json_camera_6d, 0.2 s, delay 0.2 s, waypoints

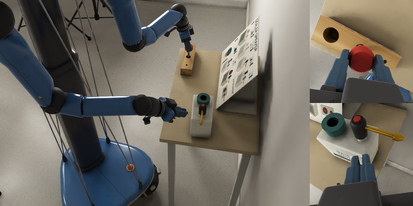R 117 40 1467, 74 14 65, 41 68 -61, 5. L 172 -294 1840, 28 61 74, 10 75 -66, 40. Base. Camera 1326, -4 -65 -76
{"right": {"position": [0.117, 0.040, 1.467], "rotation": [0.533, -0.719, -0.447, 0.406, 0.680, -0.610], "gripper": 0.005}, "left": {"position": [0.172, -0.294, 1.840], "rotation": [0.956, -0.253, -0.147, 0.097, 0.749, -0.655], "gripper": 0.040}, "base": [0.000, 0.000, 0.000]}

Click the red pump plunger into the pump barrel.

{"right": {"position": [0.117, 0.040, 1.468], "rotation": [0.533, -0.719, -0.447, 0.406, 0.680, -0.610], "gripper": 0.007}, "left": {"position": [0.172, -0.304, 1.829], "rotation": [0.956, -0.257, -0.144, 0.103, 0.748, -0.655], "gripper": 0.030}, "base": [0.000, 0.000, -0.001]}
